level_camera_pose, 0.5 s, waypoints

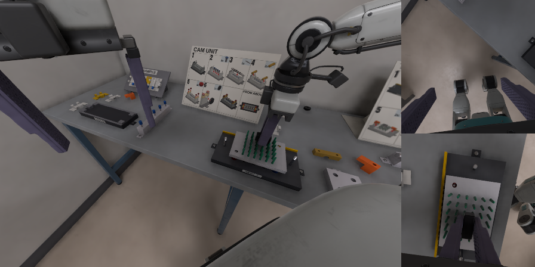R 196 298 297, 0 100 0, -38 0 -92, 20. L -159 154 175, 0 100 0, 90 0 44, 128. Base. Head -26 43. Camera 402, 0 68 73, 100 0 0
R549574324500600500462500408020 L460538294500600500590500544128 B500500500 E500500

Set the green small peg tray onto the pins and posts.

R549575324500600500461500408000 E501500
